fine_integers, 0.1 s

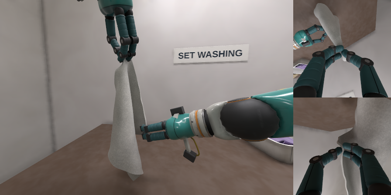R 503 54 175, 48 81 -34, -86 51 0, 0, tips 0 -8 143, 12 9 145, -12 8 144. L 465 117 397, 49 4 -87, 51 80 32, 0, tips 0 7 143, 12 -4 145, -12 -8 146. Base. Head 8 5. Camera 199 13 306, 99 14 -9, 14 -99 0
50270,5397,17549,-9824,17163,6950,0,0,-810,14267,1152,910,14477,-1152,822,14431,46489,11688,39675,8252,25217,2643,0,0,672,14345,1151,-423,14472,-1152,-817,14598,0,0,0,1413,878

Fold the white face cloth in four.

50310,5000,17623,-10163,17273,6875,0,0,163,13808,1152,115,14134,-1151,133,14145,46577,11767,39676,8608,25013,2316,0,0,338,14215,1152,-468,14465,-1152,-356,14419,-5,-19,0,1414,903
